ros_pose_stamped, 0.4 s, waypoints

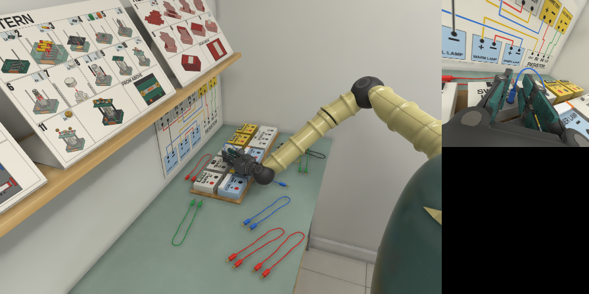R 943 -128 903, 99 -6 -10, -6 -100 0, 22. Base. Camera 14 616 1647, 69 -52 -51, -63 -77 -6
pose: {position: {x: 0.9433, y: -0.1283, z: 0.9026}, orientation: {x: 0.741, y: -0.020, z: 0.671, w: 0.019}}
gripper: {position: 0.0223}
base: {forward: 0.0000, left: 0.0000, turn_left: 0.000}

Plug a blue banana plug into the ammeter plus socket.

pose: {position: {x: 0.9347, y: -0.1285, z: 0.9039}, orientation: {x: 0.746, y: -0.017, z: 0.666, w: 0.016}}
base: {forward: 0.0001, left: 0.0000, turn_left: 0.000}
